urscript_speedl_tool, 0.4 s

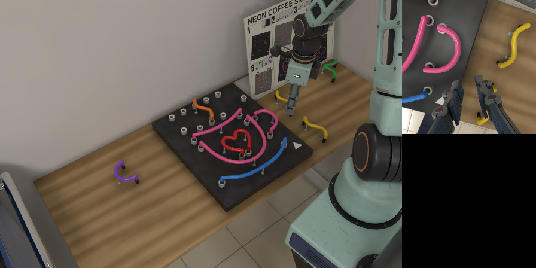R 272 821 848, 0 100 1, 36 0 93, 23. Base. Camera 1695, 0 75 67, 100 0 0

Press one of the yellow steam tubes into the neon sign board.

speedl(in_tool([-0.174, 0.042, 0.056, 0.00, 0.00, 0.00]), a=5)
rq_move(213)
set_base([0.000, 0.000, 0.000])
